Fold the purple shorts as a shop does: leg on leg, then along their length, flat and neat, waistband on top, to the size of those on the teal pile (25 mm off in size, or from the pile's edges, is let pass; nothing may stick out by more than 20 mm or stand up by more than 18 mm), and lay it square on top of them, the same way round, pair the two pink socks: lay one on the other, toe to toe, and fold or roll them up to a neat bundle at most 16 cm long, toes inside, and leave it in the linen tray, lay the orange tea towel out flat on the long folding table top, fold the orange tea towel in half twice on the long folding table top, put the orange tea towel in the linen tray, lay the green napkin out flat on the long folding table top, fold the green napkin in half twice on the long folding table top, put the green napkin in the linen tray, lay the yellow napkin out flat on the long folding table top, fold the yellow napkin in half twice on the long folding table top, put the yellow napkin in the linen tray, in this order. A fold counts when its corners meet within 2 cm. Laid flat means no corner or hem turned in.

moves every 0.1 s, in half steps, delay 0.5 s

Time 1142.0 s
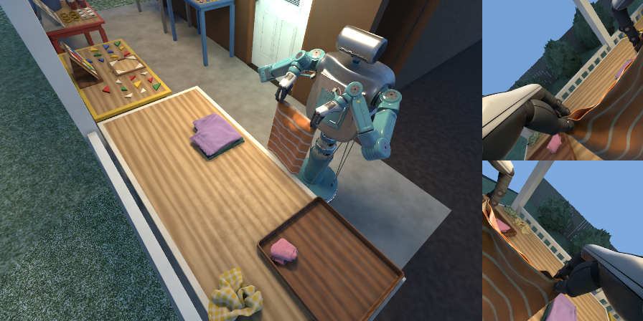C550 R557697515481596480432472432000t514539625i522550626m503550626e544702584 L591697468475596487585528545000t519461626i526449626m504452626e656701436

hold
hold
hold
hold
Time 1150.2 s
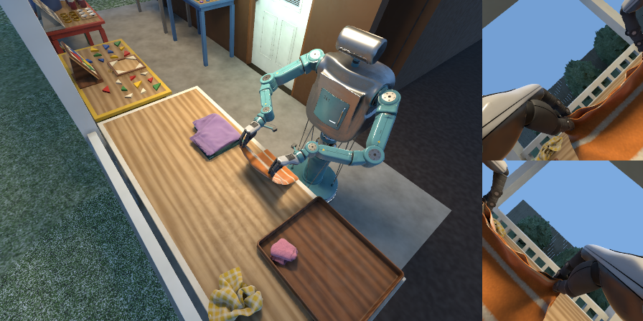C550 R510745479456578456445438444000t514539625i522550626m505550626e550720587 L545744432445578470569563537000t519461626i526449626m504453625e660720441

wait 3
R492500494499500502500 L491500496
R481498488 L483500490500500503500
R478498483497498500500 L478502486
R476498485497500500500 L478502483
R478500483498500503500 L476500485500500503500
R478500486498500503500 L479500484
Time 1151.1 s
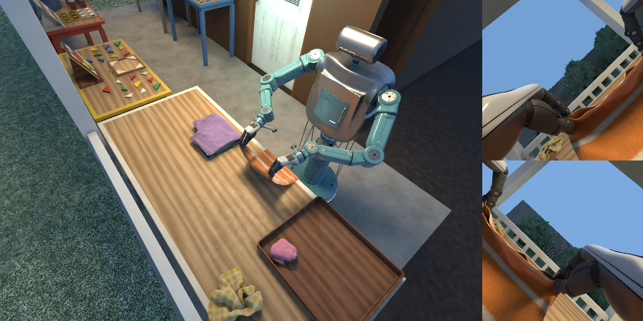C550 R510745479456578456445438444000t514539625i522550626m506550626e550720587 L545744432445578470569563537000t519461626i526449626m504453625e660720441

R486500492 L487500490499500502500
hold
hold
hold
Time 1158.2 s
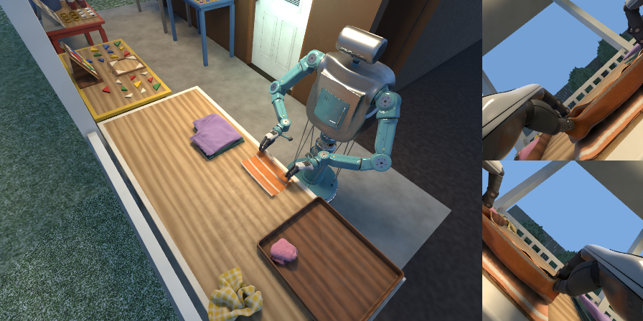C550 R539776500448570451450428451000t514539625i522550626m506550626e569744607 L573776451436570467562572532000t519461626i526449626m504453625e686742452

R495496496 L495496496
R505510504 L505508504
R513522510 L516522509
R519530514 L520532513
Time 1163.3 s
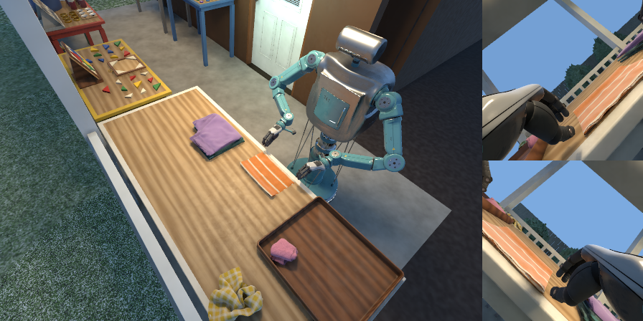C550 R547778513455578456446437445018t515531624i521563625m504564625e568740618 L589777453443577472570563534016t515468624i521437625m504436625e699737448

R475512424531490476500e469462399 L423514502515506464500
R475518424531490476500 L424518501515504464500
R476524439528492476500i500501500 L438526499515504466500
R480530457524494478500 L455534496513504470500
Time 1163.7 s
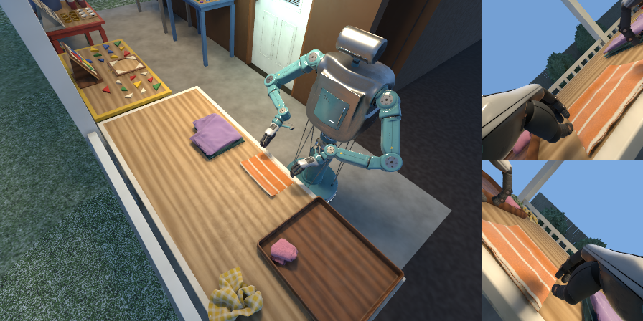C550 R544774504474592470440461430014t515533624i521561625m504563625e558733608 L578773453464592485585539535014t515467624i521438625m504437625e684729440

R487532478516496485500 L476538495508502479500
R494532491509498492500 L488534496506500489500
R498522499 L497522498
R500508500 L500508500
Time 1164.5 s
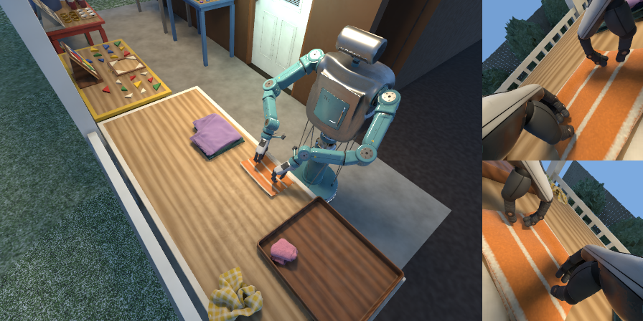C550 R537784487500600499442499419017t515531624i521563626m504563625e555725580 L561784452499600501594501534017t515469624i521437625m504437626e655723446

L500502500
R500502500
R500502500 L500504500
R500504500
R500504500 L500504500
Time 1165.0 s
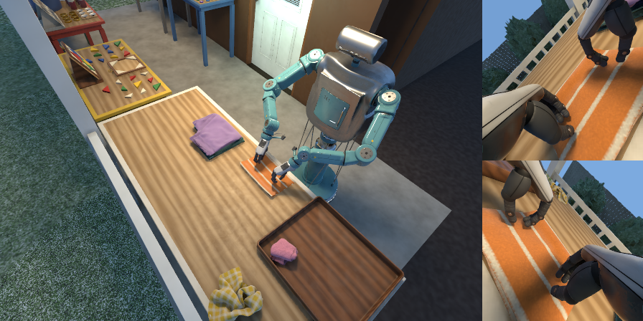C550 R537784487499600498442498419017t515531624i521563626m504563625e555725580 L561784453499600500594501534017t515469624i521437625m504437626e655723446

R500504500
L500502500
R500502500 L500502500
R500504500 L500504500
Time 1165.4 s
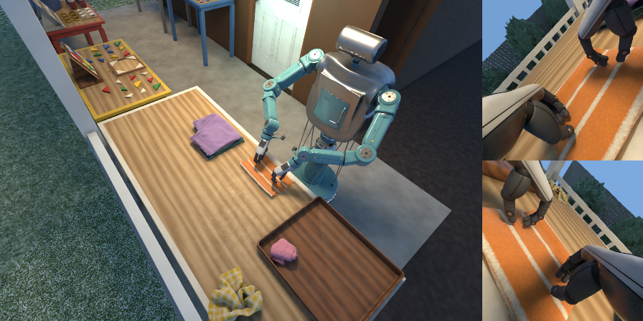C550 R537785487499600498442498419017t515531624i521563626m504563625e555725580 L561785453499600500594501534017t515469624i521437625m504437626e655723446

L500504500
R500504500
L500502500
R500504500 L500504500
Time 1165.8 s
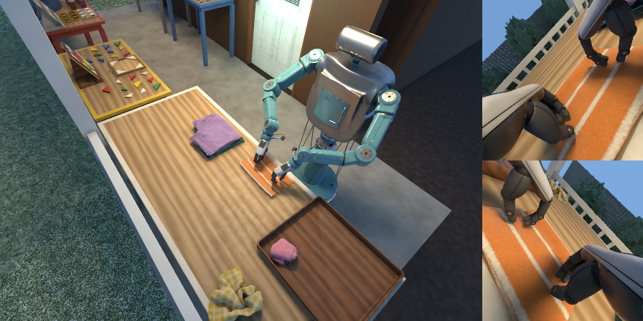C550 R537785487499600498442498419017t515531624i521563626m504563625e555725580 L561785453499600500594501534017t515469624i521437625m504437626e655723446

hold
hold
hold
R503500502 L502500501
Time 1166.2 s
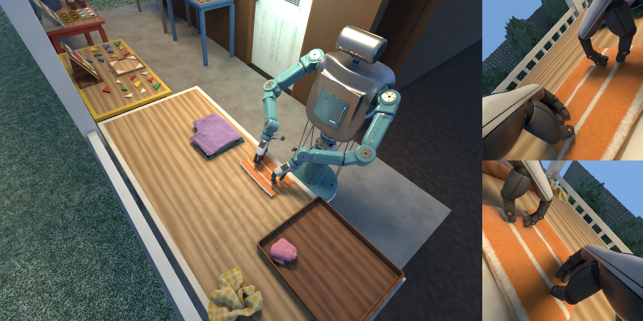C550 R537786487499600498442498419017t515531624i521563626m504563625e555726580 L561786453499600500594501534017t515469624i521437625m504437626e655724446

R506502505 L505502504
R510502507 L511504508
R513502510 L516504512
R516502512 L518502513
R516504512 L518502513
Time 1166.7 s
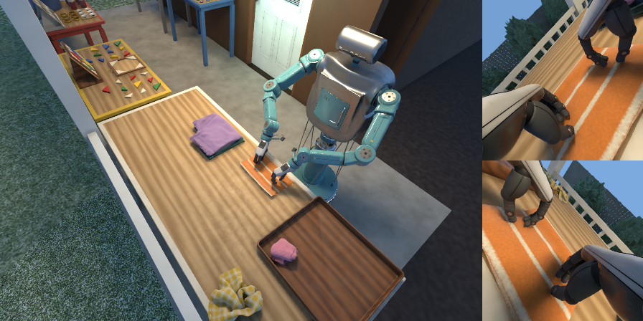C550 R537787487499600498442498419017t515531624i521563626m504563625e555726580 L561787453499600500594501534017t515469624i521437625m504437626e655724446

R516504512 L518504513
R518504513 L518504513
R518504513 L518504513
R516504512 L518504513
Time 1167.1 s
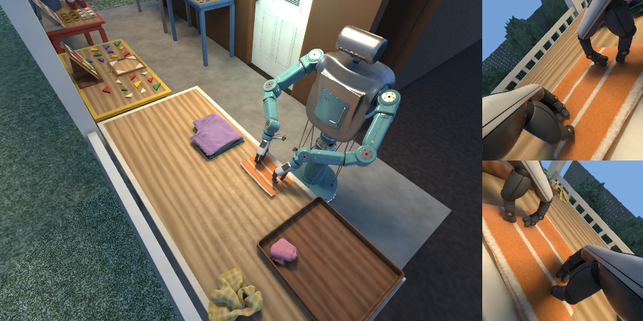C550 R540787489499600498442498419017t515531624i521563626m504563625e555727582 L563787455499600500594501534017t515469624i521437625m504437626e657725446

R516504512t500499501 L519504512
R518504513 L519504514t501501501
R516504512t500498501 L516504512
R513504510 L513504510
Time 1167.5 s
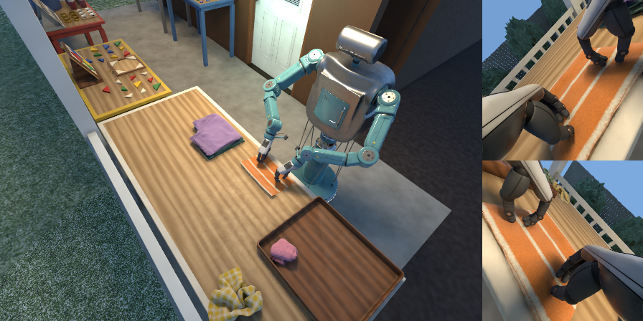C550 R543788491499600498442498419016t515532624i521563626m504563625e556728585 L567788457498600500594501534017t515469624i521437625m504437626e660726445

R507504508t500497500 L508504506i500501500m500500499
hold
Rt500496500 L502504501t501503500
R500504500
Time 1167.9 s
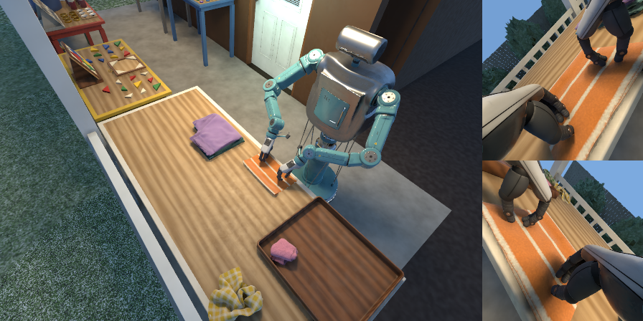C550 R547788494499600498442498419016t515533624i521563626m504563625e556729587 L571788460498600500594502534017t515468624i521437625m504437626e663727445

Lm500500501
Lt500503501
hold
Ri500500499
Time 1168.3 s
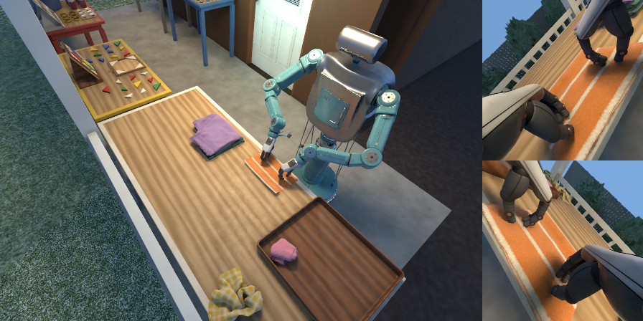C550 R548788495499600498442498419017t515531624i521563626m504563625e556729588 L572788461498600500594501534016t515468624i521437625m504437625e664727444

R500500500t500497501 L502500501
R500494500 L503494500i500500501
R500486500i500502501 L500488500
R500484500t501505499i500499500m500498499 L498484499t500501500i500499500
R495486496t500502500i500500501m500501500 L495486496t500499500i500500499
R486492489m500501500 L487492490
R479496484 L479498484
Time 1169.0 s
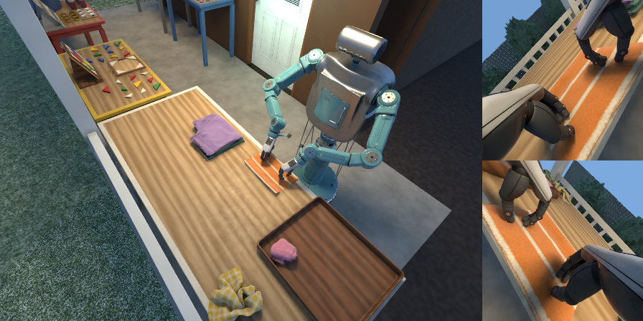C550 R548787495500600498442498419019t515529625i521562625m504563625e556729588 L572787461499600500594501534018t515470625i521437626m504437626e664727444

R476500482 L477500480
R479502484 L480502483
R487508490 L487508490
R495512496 L494512498
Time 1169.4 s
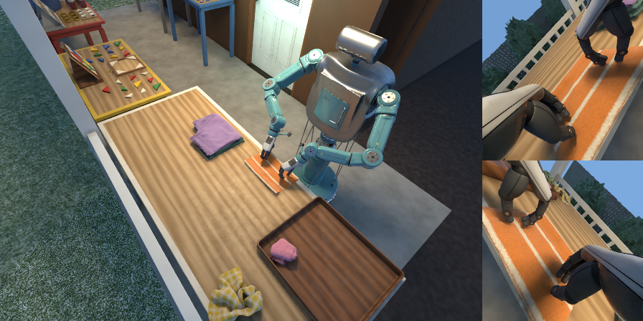C550 R547784494499600498442498419017t515531625i521563626m504563625e555728587 L571785460499600500594501534018t515470625i521437625m504437626e663726444

R501516498 L499514502
R501512498 L500512500
R500508500 L500508500
hold
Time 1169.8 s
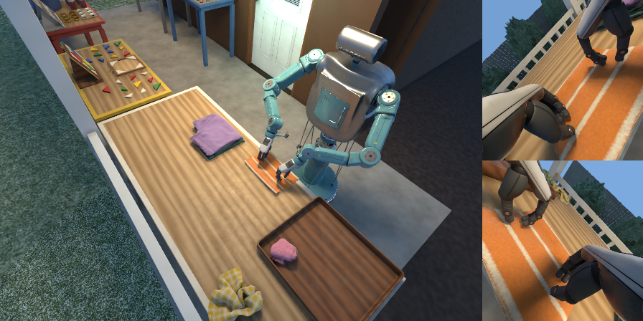C550 R543785491500600498442498419018t515530625i521563626m504563625e555727584 L567785457499600500594501534018t515470625i521437625m504437626e660726445

Lt500499499
hold
Rt500501499
hold
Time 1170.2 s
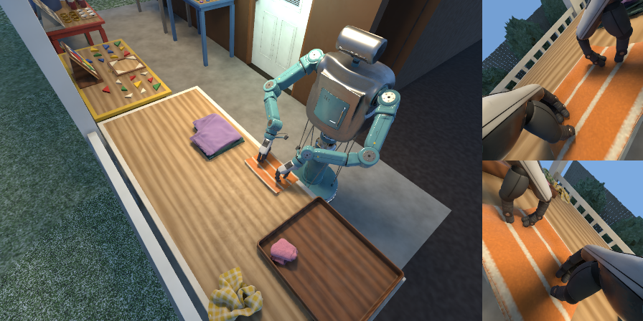C550 R543787491500600498442498419018t515530625i521563626m504563625e556728584 L567788457499600501594501534018t515470625i521437625m504437626e660726445

hold
L500502500m500500499
R500502500i500500499
hold
L500502500t500498500i500501500
R500502500 Lt500493499i500504499m500502500
L500504500t501488497i500507498m500504499
R500504500m500499500 Li500507498m500504499
Rt500500501 Lt500496499i500503500
Lt500501501i500499501m500501501
Lt499504501
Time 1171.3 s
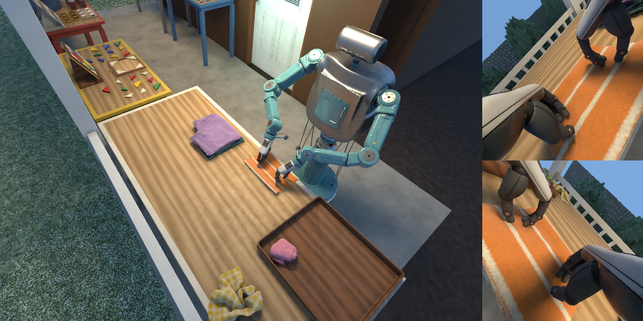C550 R543788491499600498442498419018t515531624i521563625m504563625e556729584 L567788457499600500594501534016t515469624i521438625m504437625e660727446

R500504500
Lt500503501
Li500498501
Lt500502501
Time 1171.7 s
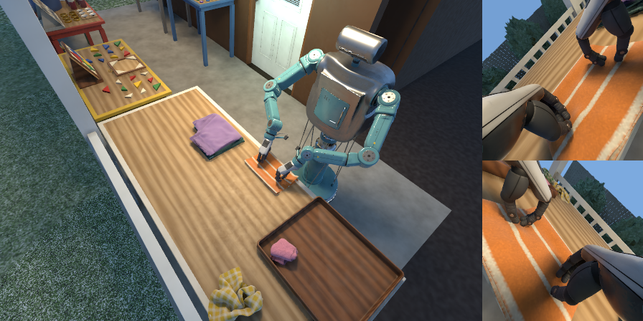C550 R543788491499600498442498419017t515531625i521563625m504563625e556729584 L567788457499600500594501534004t516461623i521443624m504441625e660727446

R502504501 L503502500
R503504502 L506502502
R506502505 L510502507
R511502508t501499500 L513504510
R513504510t501498500 L514504511
R513504510 L516504512t500502500
R510502507t501497500 L514504511
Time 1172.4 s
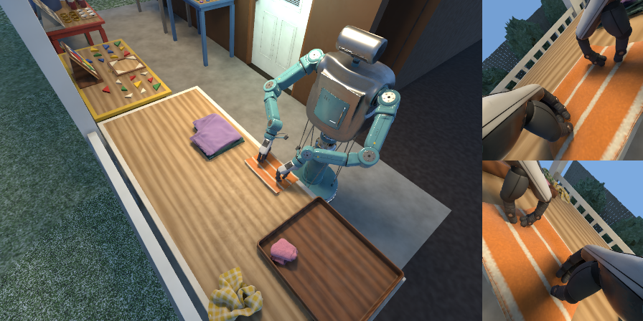C550 R543788491499600498442498419016t515532625i521563625m504562625e556729584 L567788457498600500594501534007t515464624i521442625m504441625e660727445

R508502506m500501500 L511504508
Rt501497500
Lt500501501
Rt500497501 L503504500
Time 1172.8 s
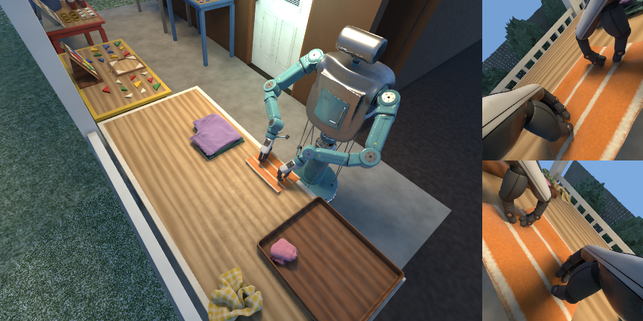C550 R545788492499600498442498419016t515532624i521563625m504562625e556729586 L570788459498600500594501534007t515464624i521442625m504441625e663728445

hold
hold
R502492501 L502492501
R502480501 L502480501
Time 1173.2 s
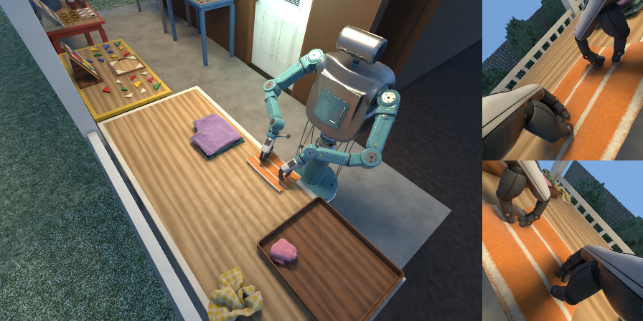C550 R546788493499600498442498419017t515531624i521563625m504563625e556730587 L571788460498600500594502534008t515464624i521442625m504441625e664728445

R499472502 L499472502
R498474499t500501500 L499474502t500504500i500496500m500496500
R498484499 L497484500
hold
Rt500501500 L500500500t500502500
hold
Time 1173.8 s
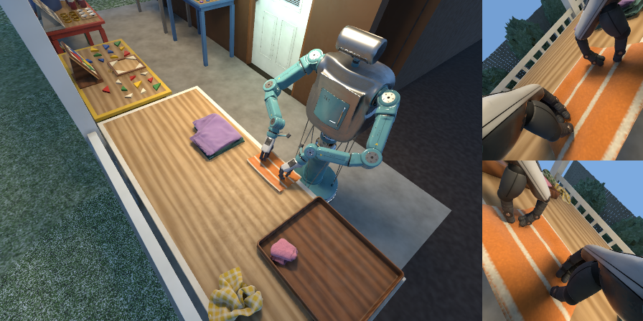C550 R547785493500600498442498419019t515529625i521563625m504563625e555729587 L572785460499600500594501534009t515465624i521441625m504441625e664727444

hold
R509484514495502506500t500494500i500506501m500506501 L516486505497498508500t500506500i500494500m500494500
R519468532486506512500t500488500i500512501m500512501 L534470511492496517500t500511500i500488500m500489500
R531456548480508517500t500484500i500516500m500516500 L552456517488494526500t500516500i500484500m500484500
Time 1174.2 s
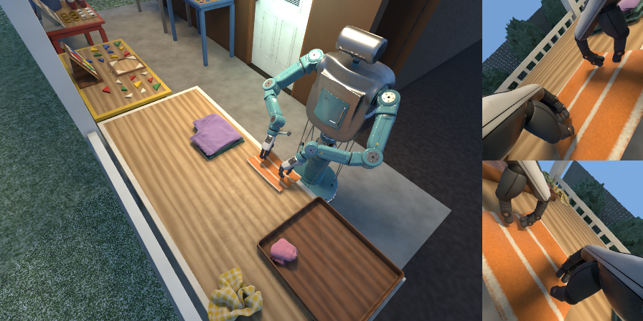C550 R546782493499600498442498419018t515530625i521563625m504563625e555728587 L571783461499600500594501534017t515469624i521437625m504437625e664726444

R536454555474508521500t500487500i500512500m500512500 L560452520484492531500t500514500i500487500m500487500
R536462555472510524500e516520572 L562460521485490534500e574516495
R536474552471510526500m500503500 L559474522486490535500t500504500
R535492549471510526500i500501500 L556492519483492535500
R534508548471508526500 L553508520483494535500
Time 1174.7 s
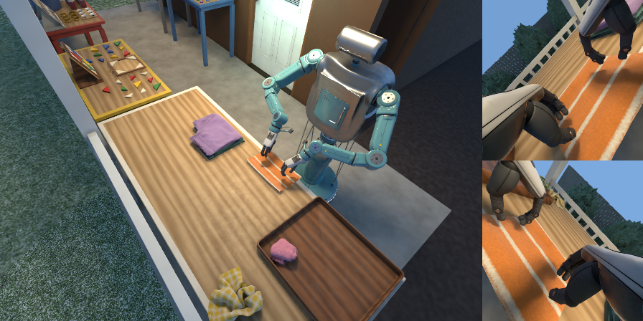C550 R550777499492599490440487421040t515520625i521574626m504574626e555730595 L577777462488599495592513536038t515479624i521426625m504426625e672727442

R535522547471506526500 L552522521483494535500
R533530542472504527500e545528549 L546532522481494536500e555532537
R529540534472504527500 L541542519481494536500
R522548524472504527500 L529548514483496532500
